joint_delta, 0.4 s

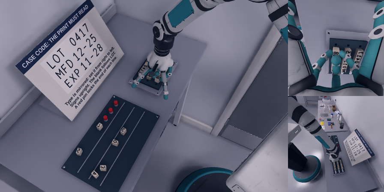R joints 3 53 94 9 35 17, 618 -2 51, -2 9 -100, 88 -47 -6, 89, tips 0 -119 127, 112 -36 129, 9 15 147, 13 -17 94, -15 -6 147. Torso joints 855. Base. Camera 194 454 849, 41 -37 -83, -66 -75 0

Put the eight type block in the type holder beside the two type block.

R502505494496505466485t500500500i500500500m495495497r500500501l507504497 B500500500
